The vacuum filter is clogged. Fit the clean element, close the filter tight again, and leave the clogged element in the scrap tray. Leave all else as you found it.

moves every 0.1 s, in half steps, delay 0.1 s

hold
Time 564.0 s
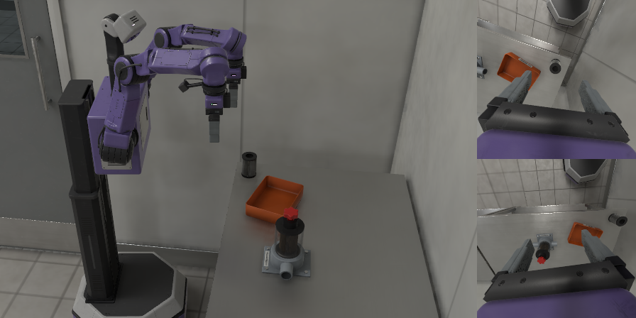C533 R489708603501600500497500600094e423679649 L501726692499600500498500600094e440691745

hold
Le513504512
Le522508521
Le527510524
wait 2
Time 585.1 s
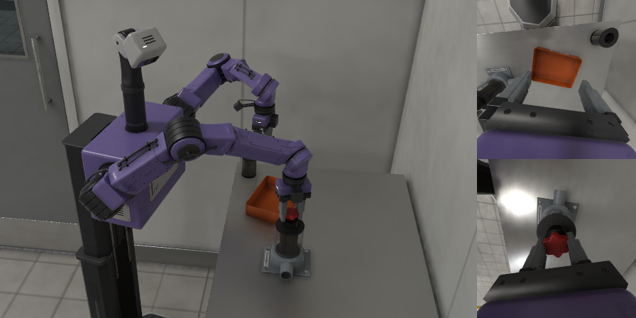C533 R546762572500600499597500525042e473678544 L527747649499600501537500593094e490709722

R499500502500458500500
R500500500500458500500e508508479
R500500500500458500500
R500498500500456500500
R500498500500456500500
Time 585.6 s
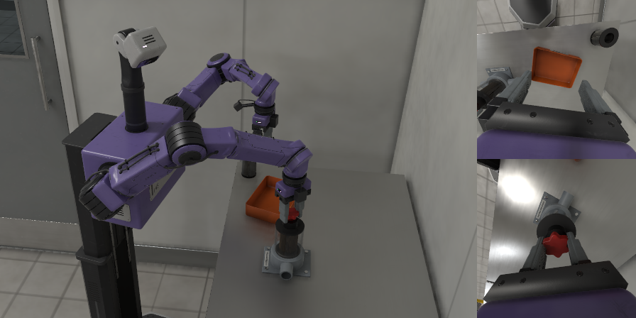C533 R547762572501600499584500555042e474679540 L527747649499600501537500593094e490709722

R500498500500456500500
R500498500500456500500
R500498500500460500500
R500498500500472500500
hold
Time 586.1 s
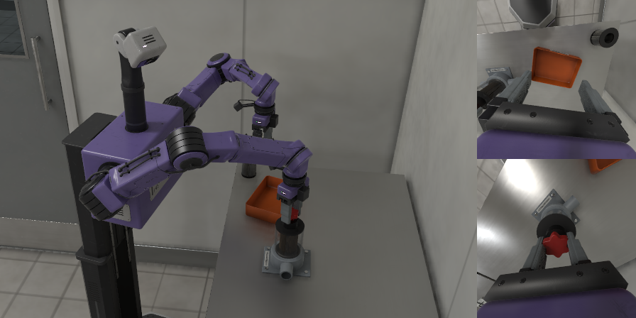C533 R547762572501600500562500579042e475681537 L527747649499600501537500593094e490709722

hold
hold
R500498500500484500500
R500498500500468500500
R500498500500456500500
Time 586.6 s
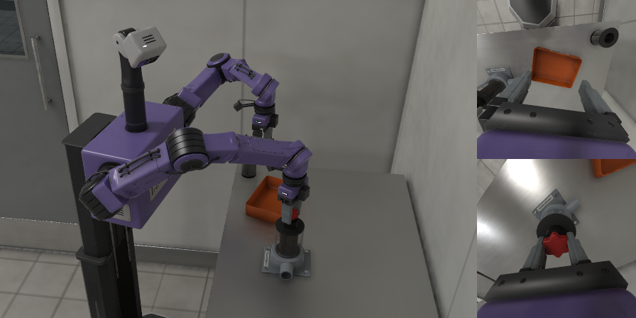C533 R547762572501600500555500583042e475681536 L527747649499600501537500593094e490709722

R500498500500454500500e506514482
R500498500500454500500
R500498500500454500500
R500498500500454500500
R500498500500454500500
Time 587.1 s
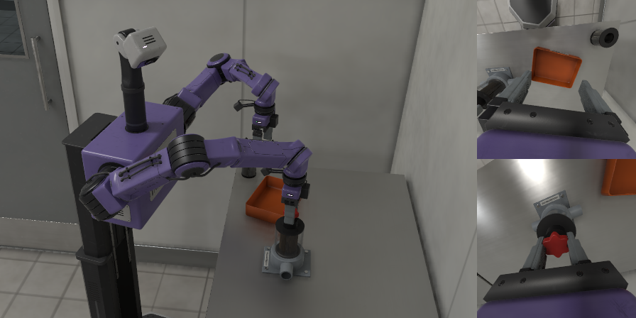C533 R547762572501600500525500597042e476684533 L527747649499600501537500593094e490709722

R498498499500454500500
R498498499500454500500
R498498499500454500500e508512486
R498498499500454500500
R498498499500454500500
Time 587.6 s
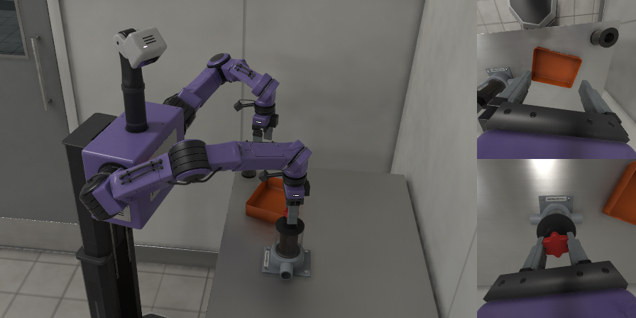C533 R547762572501600500490500600042e477686530 L527747649499600501537500593094e490709722

R498498499500454500500
R498496499500454500500
R498496499500454500500e505514486
R498496499500452500500
R498496499500454500500
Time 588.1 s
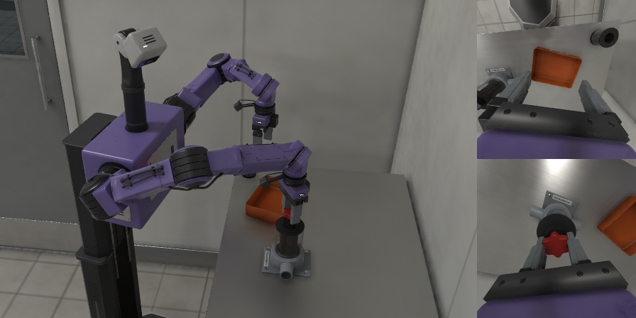C533 R547762573501600501457500590042e478688527 L527747649499600501537500593094e490709722

R498496499500454500500
R497496500500454500500
R497496500500454500500
R497496500500454500500e505516489
R498496499500454500500
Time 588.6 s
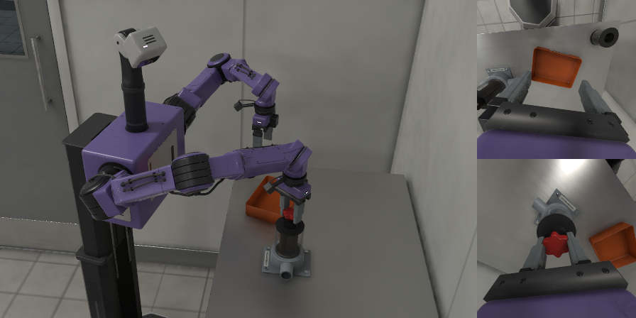C533 R547762573500600501429500570042e479691525 L527747649499600501537500593094e490709722

R498496499500454500500
R498496499500454500500
R498496499500454500500
R498496499500454500500
R498496499500454500500e504516491
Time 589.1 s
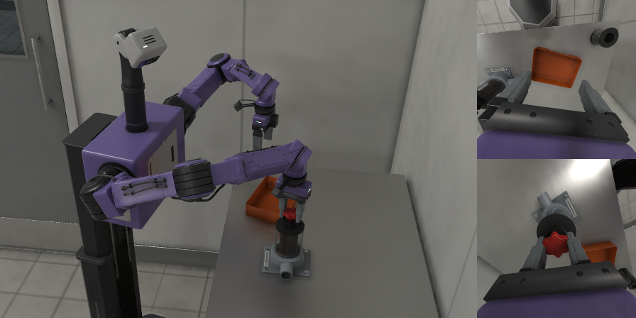C533 R546762573500600501409500541042e479694523 L527747649499600501537500593094e490709722

R498498499500452500500
R498498499500452500500
R498498499500454500500
R498496499500454500500
R498496499500454500500
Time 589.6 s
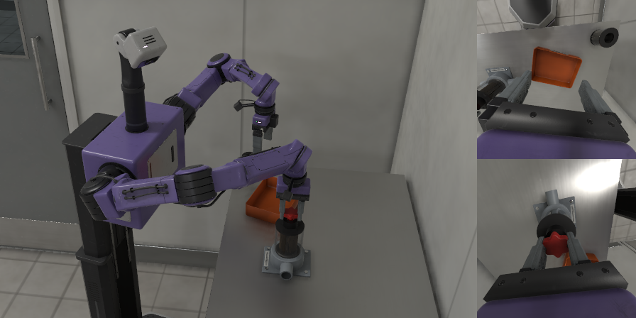C533 R546762573500600501400500507042e480697521 L527747649499600501537500593094e490709722

R501498498500454500500e506520492
R501498498500454500500
R501498498500454500500
R501496498500454500500
R500496500500454500500
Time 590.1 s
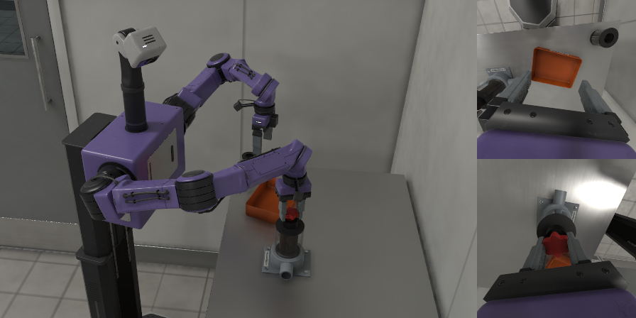C533 R546762573500600501404500473042e481701520 L527747649499600501537500593094e490709722

R501496498500454500500
R501496498500454500500
R500496497500454500500e502514494
R500498497500454500500
R501496498500454500500
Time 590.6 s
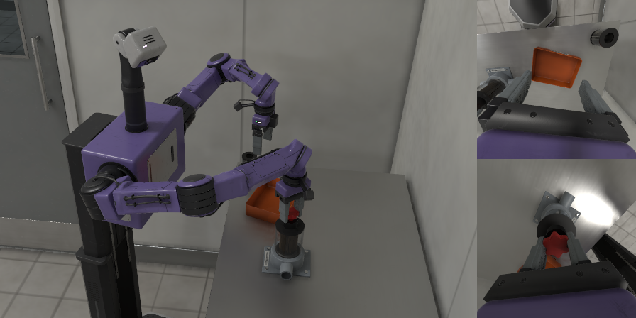C533 R546762573499600501419500442042e482703519 L527747649499600500537500593094e490709722

R501496498500454500500
R501496498500454500500e502520494
R501496498500454500500
R501496498500454500500 L500500500
R501496498500454500500
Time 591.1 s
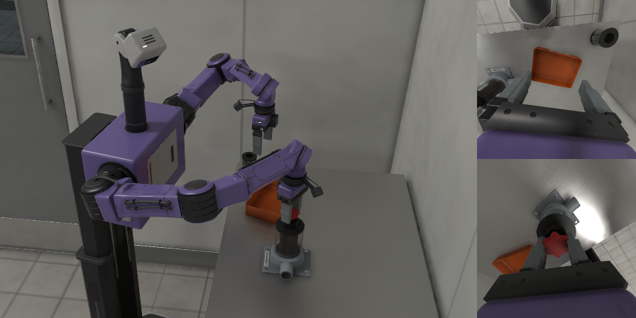C533 R546762573499600500444500417042e482707518 L527747649499600501537500593094e490709722

R501496498500454500500
R501496498500454500500
R501496498500454500500
R501496498500454500500
R501496498501454498500e504516498
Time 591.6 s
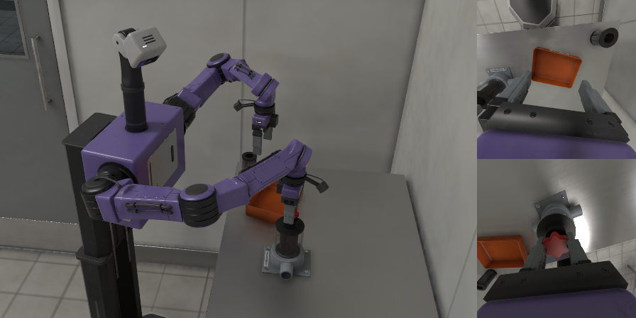C533 R546762572499600500475500403042e483710517 L527747649499600501537500593094e490709722

R501496498501454498500
R501496498501454498500
R501496498500454500500
R503496500500454500500
R503496500500454500500e503518502
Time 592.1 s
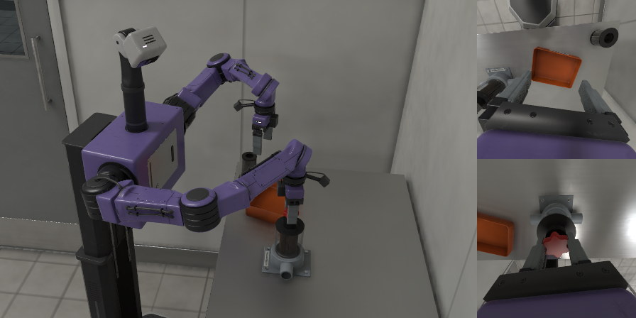C533 R546762572499600500510500400042e483713517 L527747649499600500537500593094e490709722

R502496501500452500500
R502496501501456498500
R502496501501468498500
hold
hold
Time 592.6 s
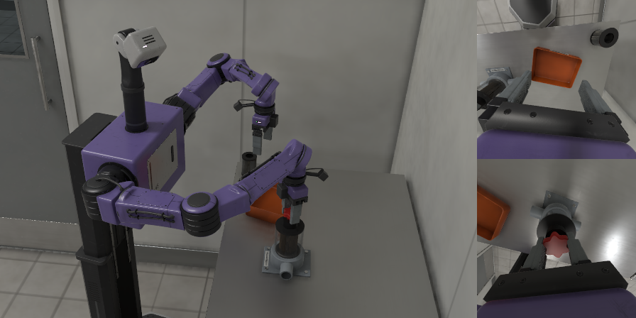C533 R546762572499600499541500409042e484716517 L527747649499600501537500593094e490709722

hold
hold
R502496501500500500520
hold
hold
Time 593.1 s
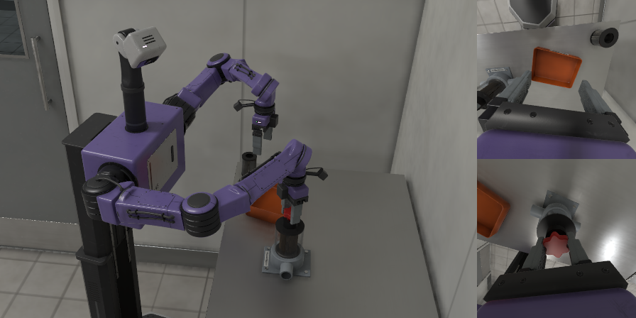C533 R546762572499600499543500410056e484716517 L527747649499600501537500593094e490709722

hold
R500502500501510498500
R498502499501524498500
R498502499500552500500e497488498
R498500499500586500500
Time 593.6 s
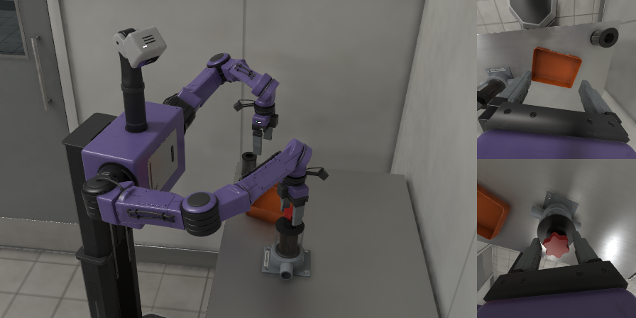C533 R546762572500600500539500408062e484715517 L527747649499600501537500593094e490709722

R500500500500612500500e494470501
R500500500500626500500
R500500500500630500500
R500498500500632500500e494462508
R500498500500632500500
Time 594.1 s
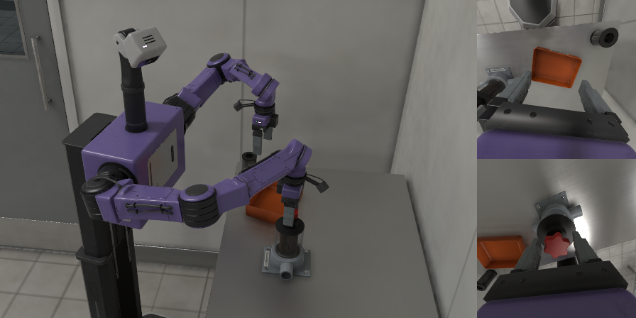C533 R546762572500600500463500407062e483708518 L527747649499600501537500593094e490709722

R500498500500630500500
R500500500500630500500
R500498500500630500500e489460515
R500500500500630500500
R500498500500630500500
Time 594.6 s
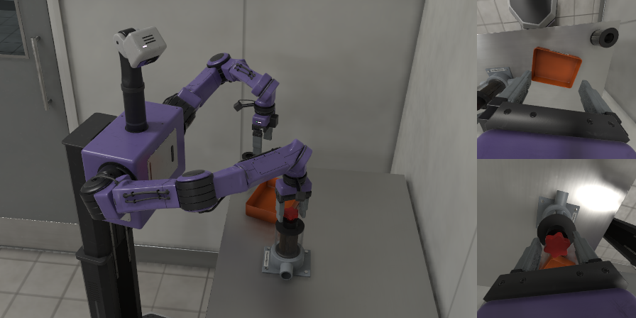C533 R546762573500600500402500480062e481699520 L527747649499600501537500593094e490709722

R500500497500630500500e489462519
R498500499500630500500
R500500500500630500500e489468522
R500498500500630500500
R500498500500632500500
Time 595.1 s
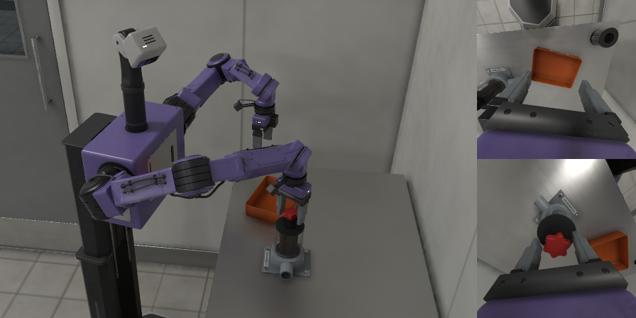C533 R546762573500600500428500570062e479691525 L527747649499600501537500593094e490709722

R498498499500632500500e488466531
R498500499500630500500
R498500499500630500500
R500498500500630500500e486470539
R500498500500630500500
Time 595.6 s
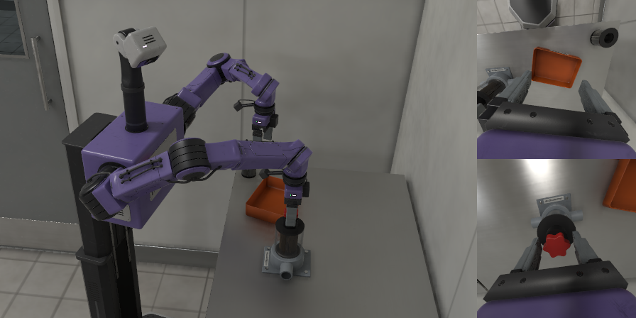C533 R547762572500600500518500598062e476684532 L527747649499600501537500593094e490709722

R500498500500630500500
R498500499500630500500e487478542
R500498500500630500500
R500498500500630500500
R500498500498608499500
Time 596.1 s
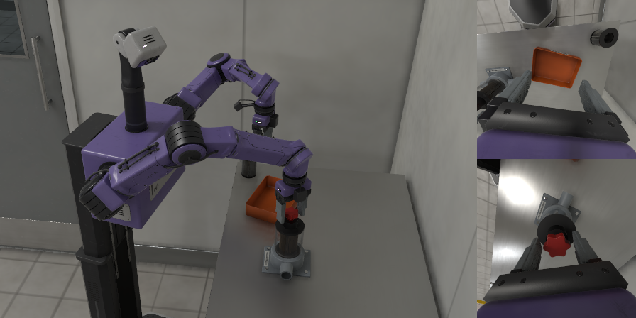C533 R546762572500600500592500540062e473679542 L527747649499600501537500593094e490709722

R500500500498566499500
hold
hold
hold
hold
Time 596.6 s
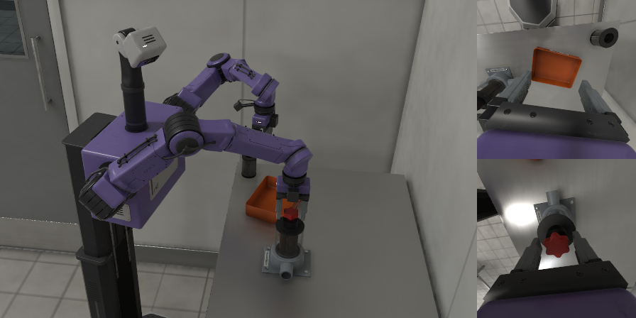C533 R546762572500600499600500492062e472677548 L527747649499600501537500593094e490709722

R498500499500500500460
R500500500500500500460
R500500500500500500460e501502491
R500500500500500500490
R498500499500482500490
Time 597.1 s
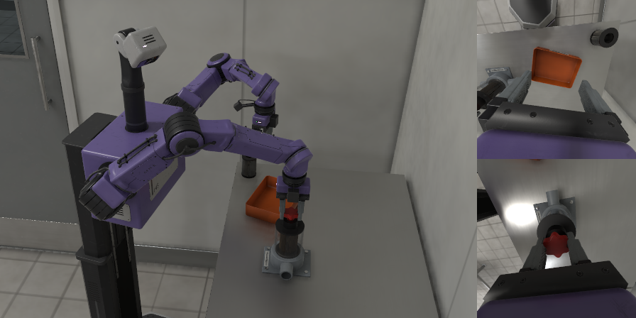C533 R546762572500600499600500492042e472677547 L527747649499600501537500593094e490709722

R498500499500452500490
R498500499500422500500
R500500500500408500500
R500500500500402500500
R500500500500402500500e512518462
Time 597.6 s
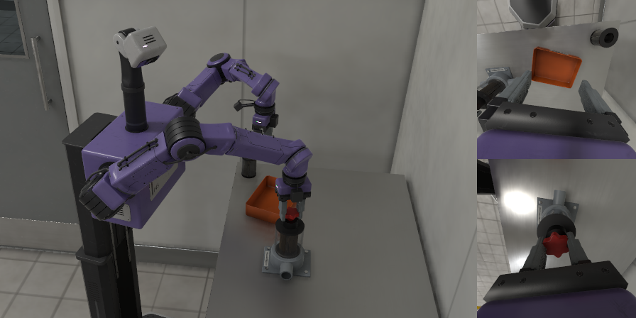C533 R546762572501600499596500529042e473678543 L527747649499600501537500593094e490709722

R500500500500402500500
R500500500500404500500
R500500500500404500500
R500500500500404500500
R500500500499402502500e513526468
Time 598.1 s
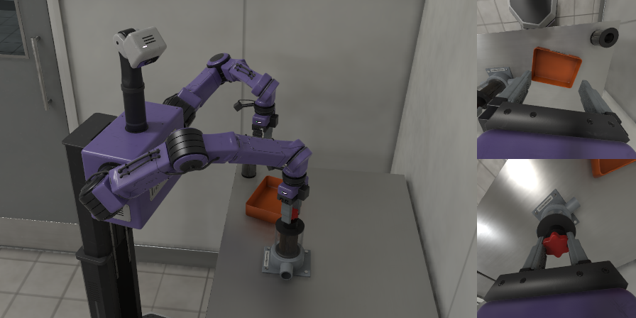C533 R547762572501600500552500585042e475682536 L527747649499600501537500593094e490709722

R500500500499402502500
R500500500500402500500
R500500500500404500500
R500500500499404502500
R499500502500404500500e510528475
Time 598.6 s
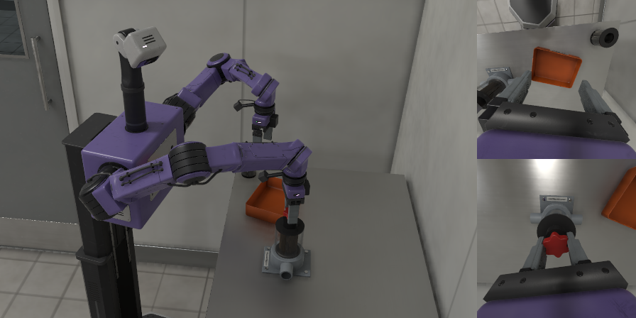C533 R547762573501600500482500598042e477686529 L527747649499600501537500593094e490709722

R500500500500402500500
R500500500500402500500
R500500500500402500500e510530480
R500500500500404500500
R500500500500404500500
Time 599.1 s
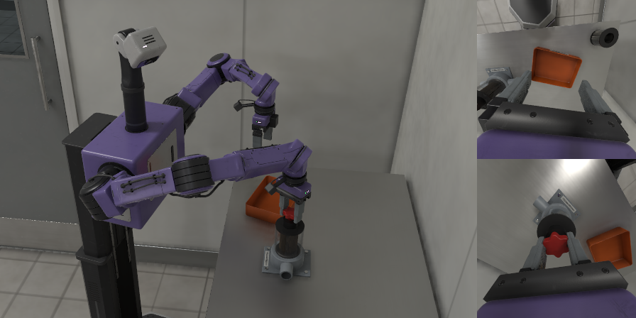C533 R546762573500600501421500561042e479692524 L527747649499600501537500593094e490709722

R500500500500404500500e510532483
R500500500500402500500
R500500500500402500500
R500500500500402500500e507532487
R500500500500404500500
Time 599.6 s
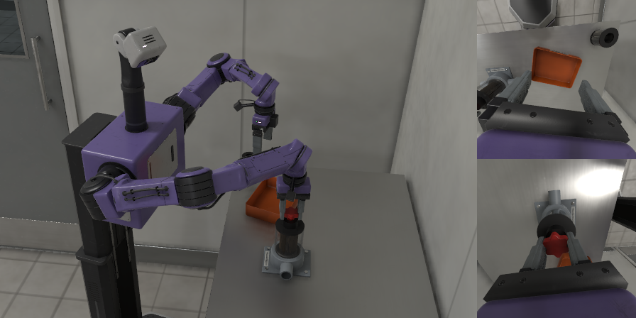C533 R546762573500600501400500493042e481699520 L527747649499600501537500593094e490709722

R500500500500404500500
R500500500500404500500e507532490
R500500500500402500500
R500500500500402500500
R500500500500402500500e505532494
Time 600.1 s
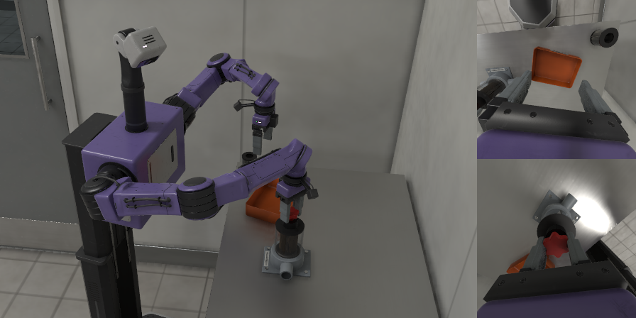C533 R546762573499600500430500428042e482705518 L527747649499600501537500593094e490709722

R500500500500402500500
R500500500500412500500
R500500500500428500500
R500498500500444500500e501522496
R500498500500452500500
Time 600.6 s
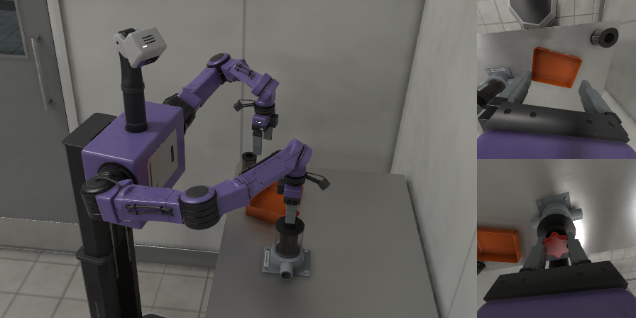C533 R546762572499600500491500400042e483711517 L527747649499600501537500593094e490709722

R500496500500454500500
R500496500500452500500
R500494500500452500500
R500494500500454500500
R500494500500462500500
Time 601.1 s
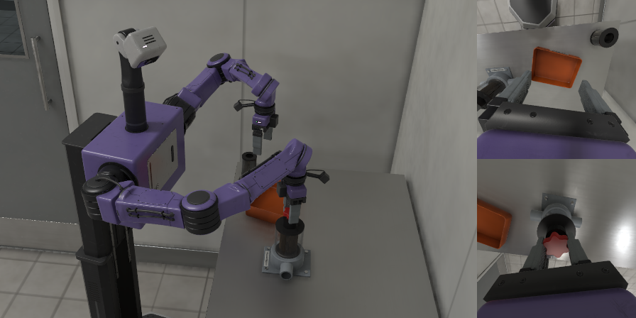C533 R546762572499600500527500404042e484714517 L527747649499600501537500593094e490709722

hold
hold
hold
hold
R500494500500500500520
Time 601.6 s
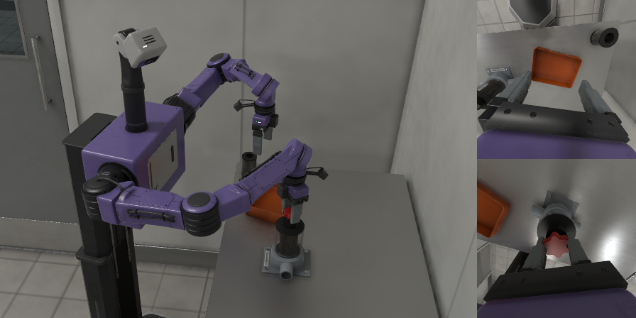C533 R546762572499600500543500410042e484716517 L527747649499600501537500593094e490709722

hold
hold
hold
R500502500500508500500
R498504499500524500500e498502496
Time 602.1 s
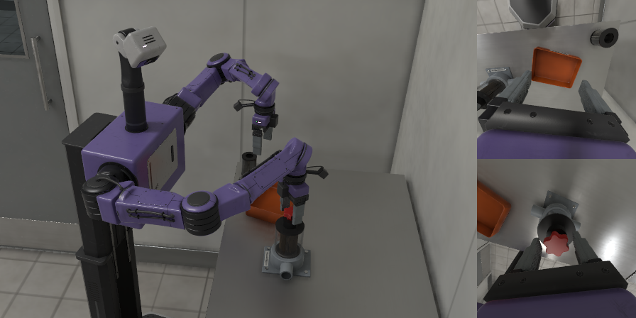C533 R546761572499600500543500410062e484715517 L527747649499600501537500593094e490709722

R498506499500552500500
R498504499500586500500
R499500502500612500500e493468500
R499500502500626500500
R499500502500630500500
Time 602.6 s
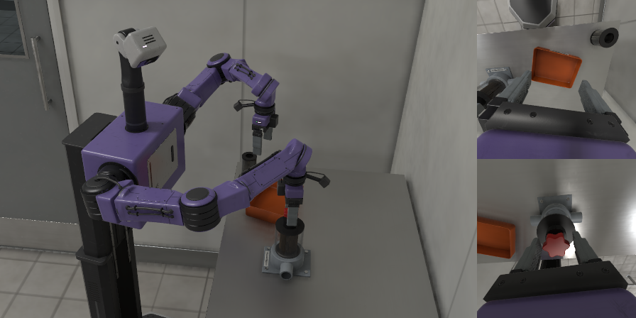C533 R546762572499600500491500400062e483712517 L527747649499600501537500593094e490709722

R502500501500632500500e493460507
R501498498500632500500
R501500498500630500500
R501500498500630500500e491460513
R500500500500630500500
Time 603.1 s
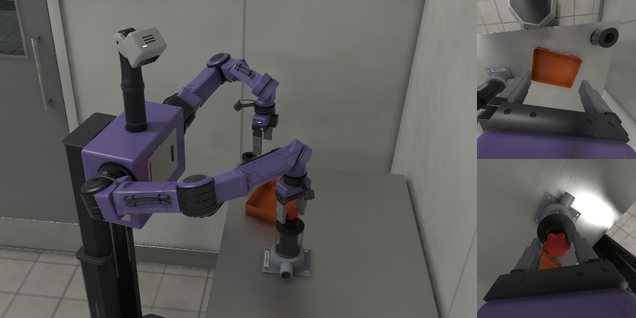C533 R546762573500600500412500452062e482703519 L527747649499600501537500593094e490709722

R500498500500630500500e491464516
R498498499500630500500
R498498499500630500500e490464520
R498500499500630500500
R500500500500630500500
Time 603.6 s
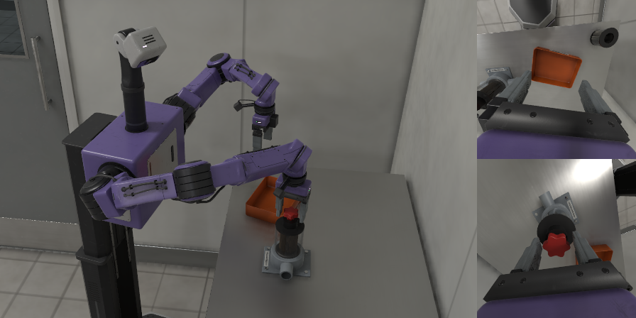C533 R546762573500600500411500546062e480694523 L527747649499600501537500593094e490709722

R500500500500632500500e490464527
R500500500500632500500
R498500499500630500500
R498500499500630500500e487468535
R500498500500630500500
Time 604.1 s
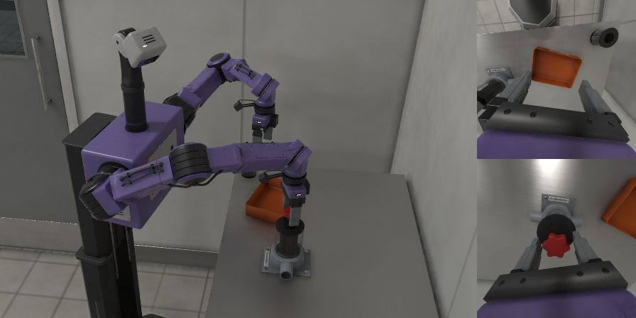C533 R547762572501600500489500599062e477686529 L527747649499600501537500593094e490709722

R500498500500630500500
R500498500500630500500e488474541
R500498500500630500500
R501500498500630500500
R501500498500630500500e487482542
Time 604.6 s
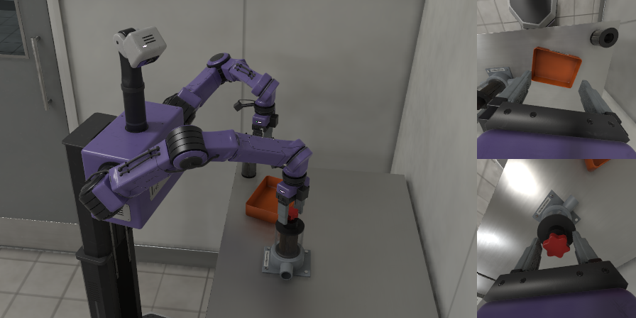C533 R546762572500600499576500565062e474680538 L527747649499600501537500593094e490709722

R500500500500630500500
R500498500500608500500
R498500499500566500500
hold
R498500499
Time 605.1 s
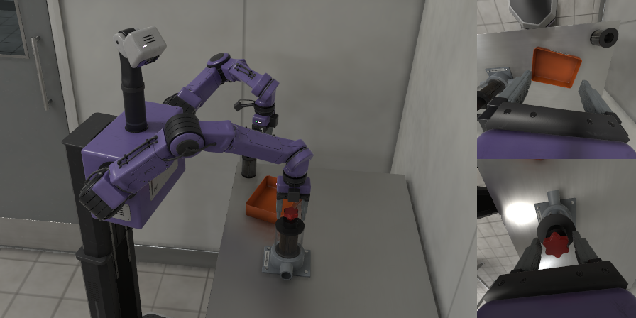C533 R546762572500600500600500493062e472677547 L527747649499600501537500593094e490709722

hold
hold
R500500500500500500460
R500500500500500500460
R500500500500500500460
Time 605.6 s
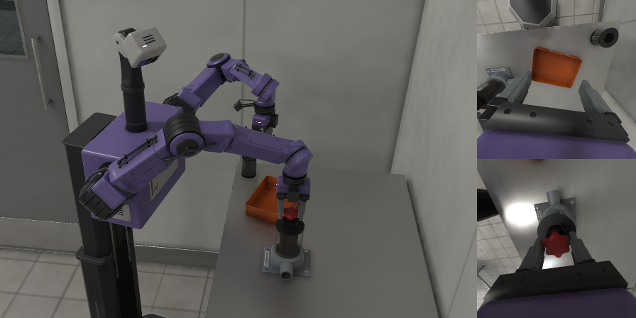C533 R546762572500600500600500492042e472677547 L527747649499600501537500593094e490709722

R500500500500500500490
R500500500500482500490
R500500500500452500490
R498500499500422500500e506508467
R498498499500408500500
R500498500500402500500
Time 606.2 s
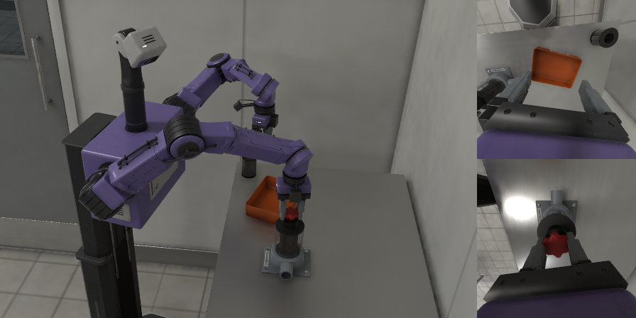C533 R546762572500600500599500515042e473678545 L527747649499600501537500593094e490709722

R500498500500402500500
R500498500500404500500e511518464
R500498500500404500500
R500498500500404500500
R498498499500402500500
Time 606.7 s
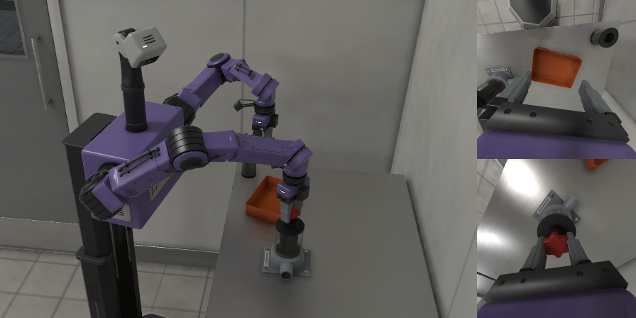C533 R547762572500600499564500577042e475681537 L527747649499600501537500593094e490709722

R498498499500402500500
R498500499500402500500e509524467
R498500499500404500500
R498500499500404500500
R498500499500404500500
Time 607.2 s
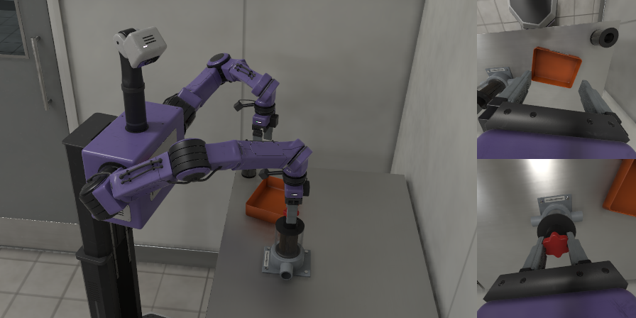C533 R547762572501600500496500600042e477685530 L527747649499600500537500593094e490709722

R498500499500402500500e510528473
R498500499500402500500
R498500499500402500500
R498500499500404500500
R498500499500404500500e511530481
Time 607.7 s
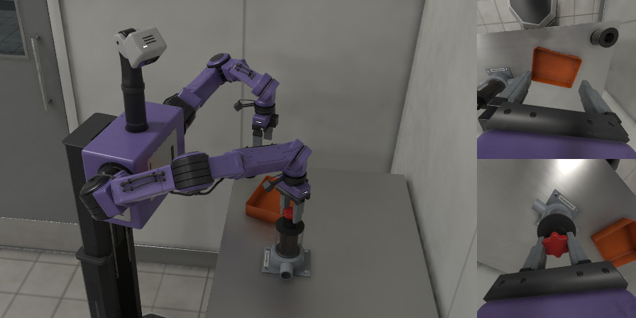C533 R546762573501600500430500572042e479691525 L527747649499600500537500593094e490709722

R498500499500402500500
R498500499500402500500
R498500499500402500500e509532484
R498500499500404500500
R498500499500404500500
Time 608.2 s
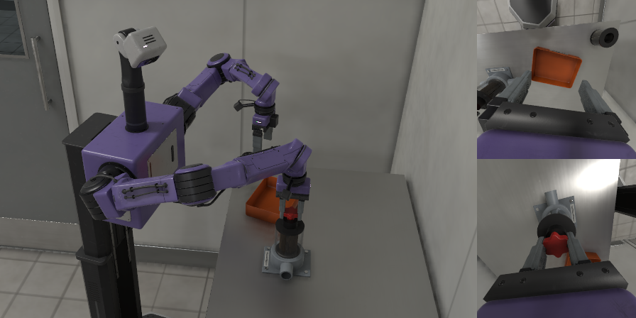C533 R546762573500600500400500507042e480697521 L527747649499600500537500593094e490709722

R498500499500402500500e510532490
R500500500500402500500
R498500499500402500500
R498500499500404500500e509532494
R500500500500404500500
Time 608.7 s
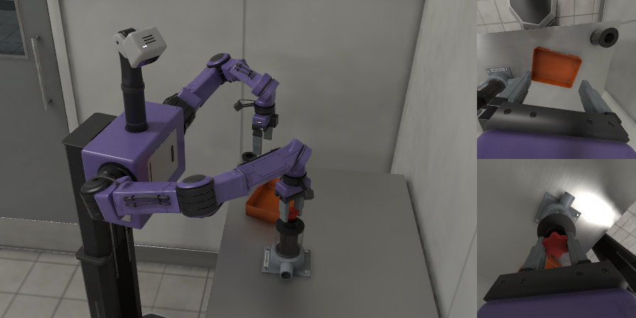C533 R546762573500600501421500439042e482704518 L527747649499600501537500593094e490709722

R500500500500402500500
R500500500500402500500e508532499
R500500500500412500500
R500498500500428500500
R500498500500442500500
